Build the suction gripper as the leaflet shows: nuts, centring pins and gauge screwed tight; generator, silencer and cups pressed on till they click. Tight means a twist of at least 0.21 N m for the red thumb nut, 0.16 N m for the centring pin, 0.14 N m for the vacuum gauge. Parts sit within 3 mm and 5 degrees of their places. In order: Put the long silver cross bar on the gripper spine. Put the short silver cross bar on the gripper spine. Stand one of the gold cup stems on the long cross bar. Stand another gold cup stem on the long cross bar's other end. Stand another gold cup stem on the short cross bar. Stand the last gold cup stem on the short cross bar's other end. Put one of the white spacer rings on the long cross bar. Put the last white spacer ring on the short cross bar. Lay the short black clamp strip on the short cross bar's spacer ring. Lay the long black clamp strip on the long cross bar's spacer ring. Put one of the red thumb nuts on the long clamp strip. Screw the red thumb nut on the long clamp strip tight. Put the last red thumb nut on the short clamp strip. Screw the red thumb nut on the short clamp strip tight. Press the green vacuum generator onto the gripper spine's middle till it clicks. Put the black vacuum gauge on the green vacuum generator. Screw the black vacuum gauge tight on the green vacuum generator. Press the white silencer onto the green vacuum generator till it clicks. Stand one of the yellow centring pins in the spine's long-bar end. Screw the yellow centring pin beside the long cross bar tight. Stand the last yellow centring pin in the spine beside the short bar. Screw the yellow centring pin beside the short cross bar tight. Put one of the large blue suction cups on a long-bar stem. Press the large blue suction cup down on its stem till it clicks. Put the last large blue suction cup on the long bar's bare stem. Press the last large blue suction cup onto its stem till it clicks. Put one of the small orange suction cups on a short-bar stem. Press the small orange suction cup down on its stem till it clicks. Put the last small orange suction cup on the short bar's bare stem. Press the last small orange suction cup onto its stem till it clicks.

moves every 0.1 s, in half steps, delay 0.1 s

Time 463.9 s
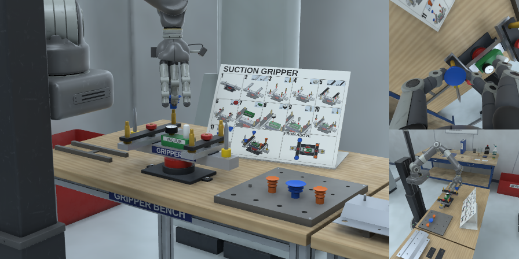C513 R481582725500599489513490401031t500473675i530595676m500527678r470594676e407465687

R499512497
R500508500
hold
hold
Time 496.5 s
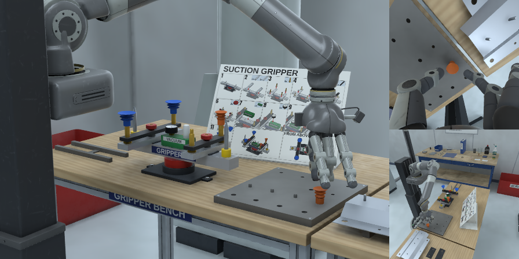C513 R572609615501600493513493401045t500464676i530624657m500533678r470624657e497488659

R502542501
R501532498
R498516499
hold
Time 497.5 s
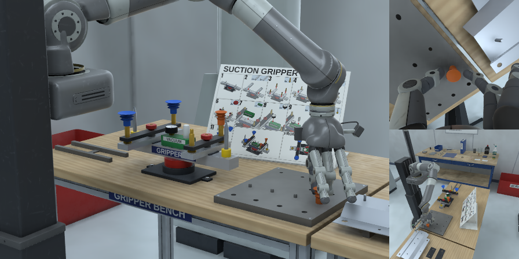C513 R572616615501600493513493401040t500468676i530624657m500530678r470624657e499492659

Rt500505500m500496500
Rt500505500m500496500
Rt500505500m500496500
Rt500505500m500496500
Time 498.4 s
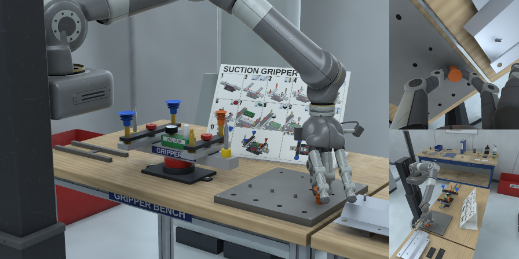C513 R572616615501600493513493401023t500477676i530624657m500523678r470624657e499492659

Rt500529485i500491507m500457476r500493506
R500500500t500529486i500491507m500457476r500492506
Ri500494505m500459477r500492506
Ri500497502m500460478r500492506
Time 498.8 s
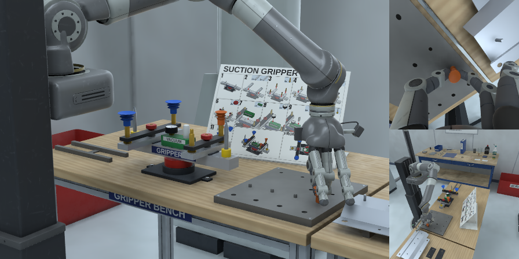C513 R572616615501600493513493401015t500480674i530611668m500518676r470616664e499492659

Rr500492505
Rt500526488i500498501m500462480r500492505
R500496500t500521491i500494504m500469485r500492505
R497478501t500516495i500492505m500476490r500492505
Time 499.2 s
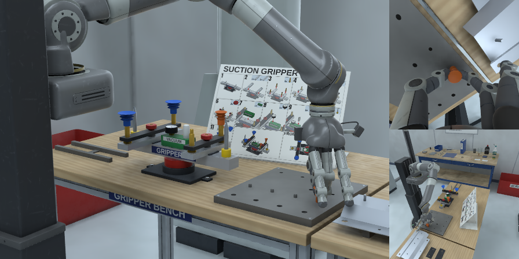C513 R572616615501600493513493401017t500480674i530608670m500519677r470606671e499492659

R491456505t500512496i500494503m500481493r500491505
R466440519i500501499r500496502
R439434535t500515494i500502499m500478491r500499500
R420438550i500498501r500500499e424434547
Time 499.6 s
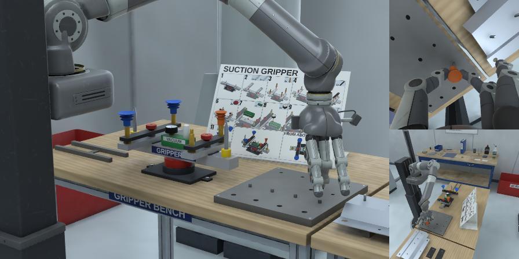C513 R567606618501600493513493401020t500478675i530603673m500521678r470598676e491480663

R409444554t500518493i500498501m500472488
R406450557497500501500t500521491i500501499m500468484r500498501
R404454556t500524489i500500499m500463481r500497501
R401456557t500527487i500499500m500459478
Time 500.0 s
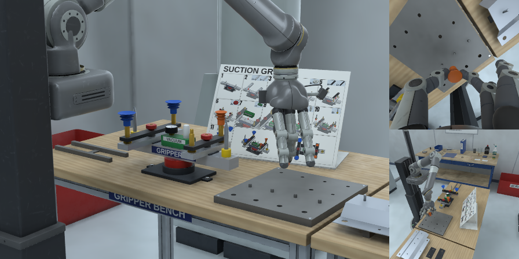C513 R548593630503600492513492401020t500478675i530603673m500521678r470597675e470466672

R403458558498500504500t500530485i500497501m500456474
R403458558i500495502
R403460558t500529486e389464517
R403462558496500503500i500495502e387470514
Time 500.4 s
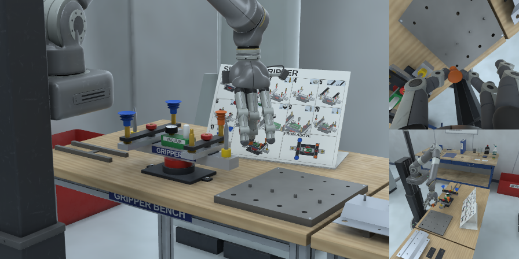C513 R526584643502600492513492401020t500479675i530598675m500521677r470594676e446456676

R403466558e389472504
R407472555e393476497
R413480551
R429494541
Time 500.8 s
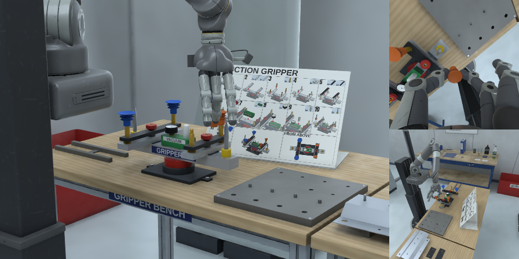C513 R505577655502600490513490401020t500479675i530595676m500521677r470595676e422450676

R450510529499500502500
R474516516
R492514507t500525489i500498501m500461480r500498501
R499508502t500520492i500494502m500468485r500495502
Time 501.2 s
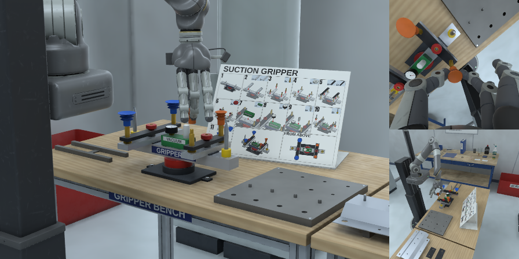C513 R496579661502599490513490401020t500479675i530595676m500521677r470594676e416451677

R500502500t500514495i500494503m500476490r500494503
Rt500513496i500498501m500479492r500498501
R500500500i500502500r500501500
Ri500503499r500503499
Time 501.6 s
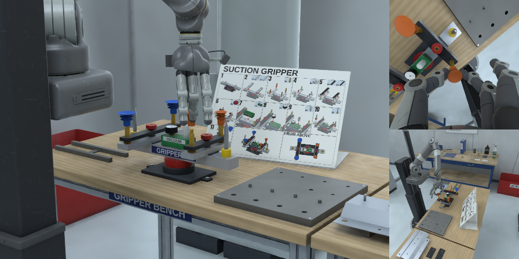C513 R495579661501599490513490401021t500478676i530591678m500521678r470590678e416451677

hold
Rt500514495i500502499r500503499
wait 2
R501504503496500500500
R501508503494500499500
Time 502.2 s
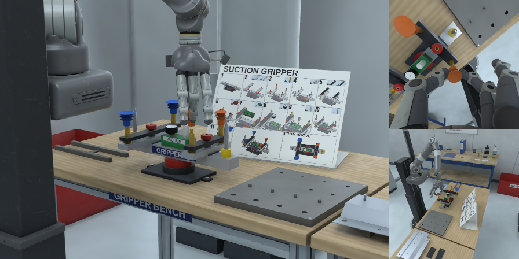C513 R496579661501599489513489401021t500477676i530594677m500521678r470594677e416452678

R501510503496500500500
R500510500
R500510500
R500512500
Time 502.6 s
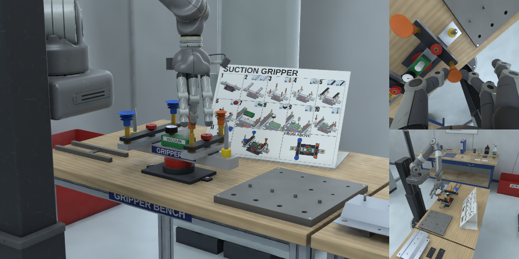C513 R496582661501599487513487402021t500477676i530594677m500521678r470594677e416454680

R500508500
Rt500516494m500476490
Rt500519492m500472487r500501499
Rt500522491m500467485
Rt500526488i500501499m500461480
R500506500t500528486m500458476
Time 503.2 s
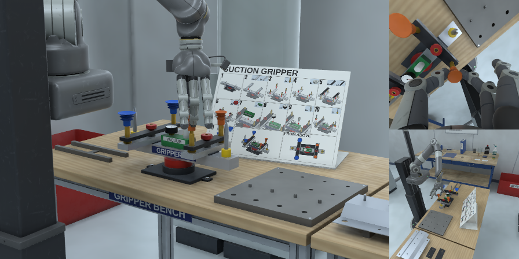C513 R496582661501599487513487402020t500478675i530594677m500521677r470595676e417455680

R500508500t500530486m500456475
Rt500529486
hold
hold
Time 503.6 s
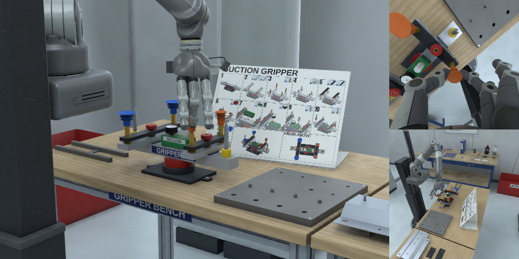C513 R496583662501599487513487402019t500479675i530595676m500521677r470595676e417455680

Rt500517494m500473489
Rt500502500m500497500
Rt500499500m500501500
Rt500498500m500502500
Rt500496499m500502499
Rt500492500i500507497m500506500r500507497
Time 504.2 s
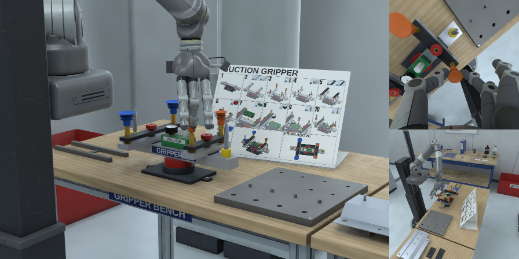C513 R496583662501599487513487402025t500477675i530595676m500524678r470595676e417455680

Rt500488500i500516492m500510500r500516491
Rt500490501i500517491m500508501r500517490
Ri500516490r500516490
Ri500514489m500501500r500514490
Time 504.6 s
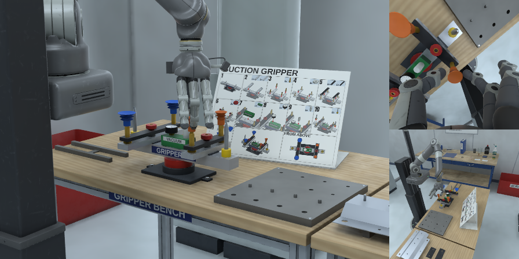C513 R496583661501599487513487402043t500466676i530610668m500533678r470610668e417455680

Rt500499500i500512491r500511491
Ri500508493r500508493
Ri500505496r500505496
hold
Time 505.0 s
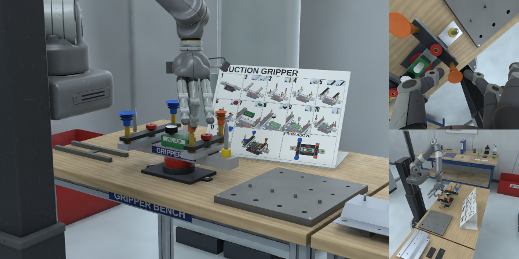C513 R496583661501599487513487402045t500465676i530623658m500533678r470622658e417455680

hold
R501478498
R500456496
R502450479
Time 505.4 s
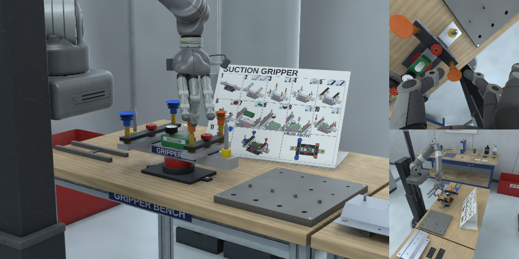C513 R496579661501599487513487402045t500465676i530625657m500533678r470625657e415452678

R504458460
R504486460
R504514469
R503524486498500499500
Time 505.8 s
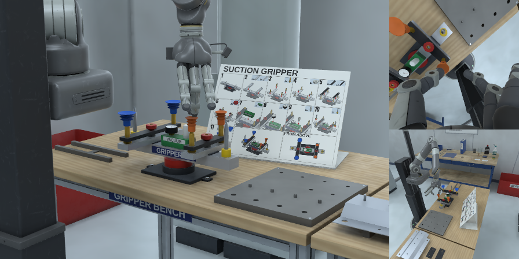C513 R496575653501599487513487402045t500465676i530625657m500533678r470624657e417448674

R502522496
R499526497
R501528498
Rt500496502
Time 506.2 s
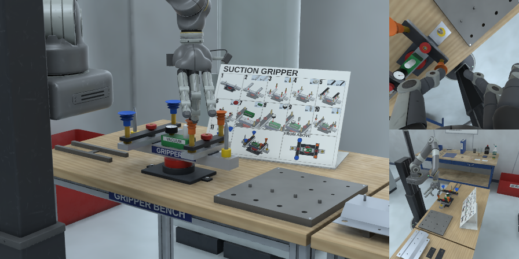C513 R497578653501599489513489401041t500469673i530625657m500533678r470624657e419449675

R499520497t500494503
Rt500493504
Rt500492504
R500516496t500486504m500505500
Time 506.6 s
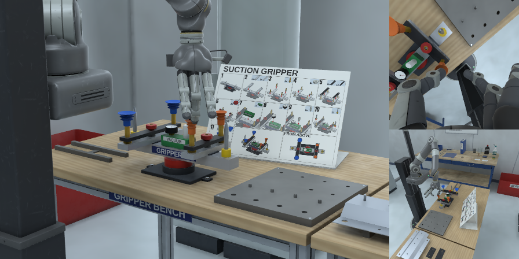C513 R497578653501599490513490401041t500469674i530625657m500533678r470624657e419448674

R500500496496500500500t500475503m500513500
R501480498497500501500t500467502m500517500
R500450500502500501500t500469500
R498424499506500501500t500491499
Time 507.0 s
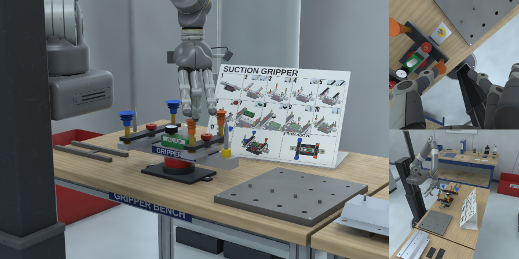C513 R497572653501600491513491401083t500441677i530625657m500548678r470624657e417445670

R499416497509500500500t500504499
R501420498508500502500t500510499
R500436500507500503500
R500452500505500503500
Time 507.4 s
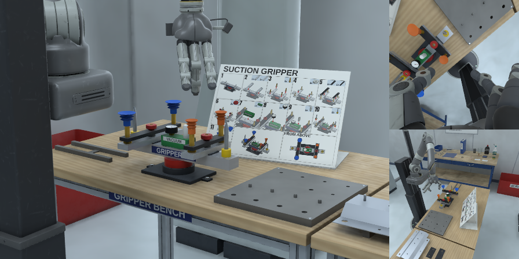C513 R496555652501600498513498401082t500445676i530625657m500550678r470624657e411436658

R501468498504500502500t500502500
R502482501
R502492501
R500498500500500500500
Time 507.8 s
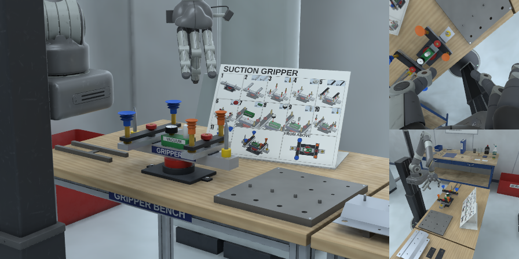C513 R497550652500600500513500401080t500447676i530625657m500550678r470624657e409435656

hold
hold
hold
hold
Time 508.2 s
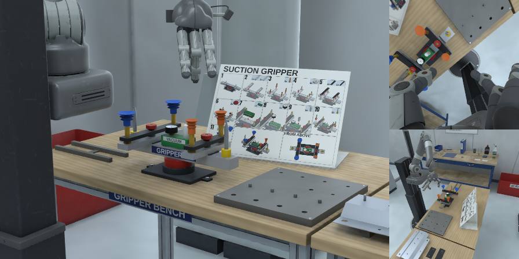C513 R497550652500600500513500401080t500447676i530625657m500550678r470624657e409435655

hold
hold
hold
hold
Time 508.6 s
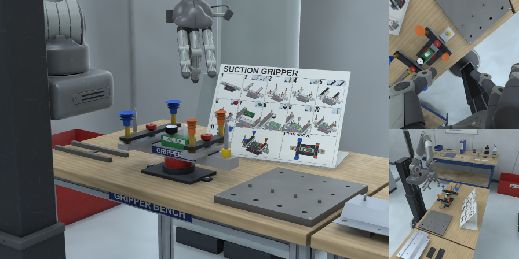C513 R497550652500600500513500401080t500447676i530625657m500550678r470624657e409435655

hold
hold
hold
hold
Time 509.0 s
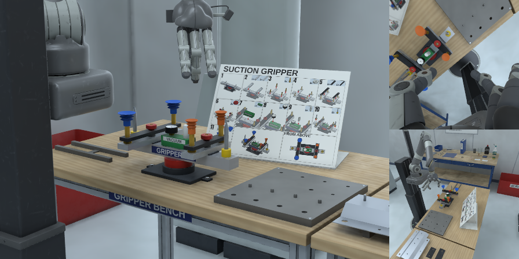C513 R497550652500600500513500401080t500447676i530625657m500550678r470624657e409435655

done
